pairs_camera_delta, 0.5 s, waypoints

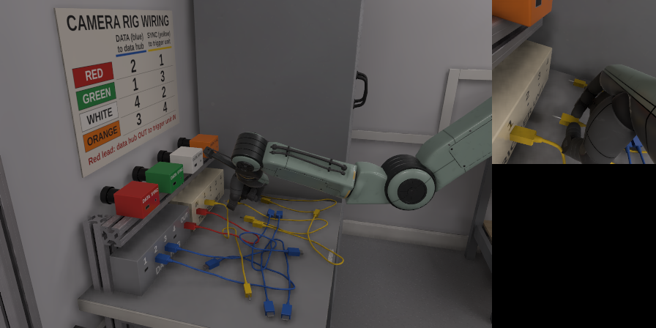R -27 114 1065, -30 83 47, 42 -33 85, 1, tips 22 41 128, 25 67 131, 8 54 76, -13 50 68. Camera 512, 0 -93 -36

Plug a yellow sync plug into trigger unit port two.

position x=-14 y=-21 z=-6 rotation rx=-14.9 ry=-3.8 rz=+5.2 grip=-1 thumb thumb_x=+1 thumb_y=+4 thumb_z=-2 index index_x=+1 index_y=-6 index_z=-3 middle middle_x=+0 middle_y=+0 middle_z=+0 ring ring_x=-1 ring_y=+2 ring_z=-1
